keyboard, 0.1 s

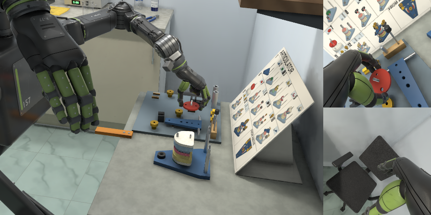R -128 265 458, 0 100 0, 73 0 -68, 96, tips 15 -12 123, 21 106 124, 4 106 125, -13 107 122, -28 104 102. L 143 569 1033, 0 100 0, -99 0 14, 51, tips 14 -13 124, 24 -79 125, 6 -79 125, -10 -42 56, -22 -42 51. Base. Camera 645, 3 49 87, 100 -7 0

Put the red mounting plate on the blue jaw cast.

L> a4 r5 s23 x15
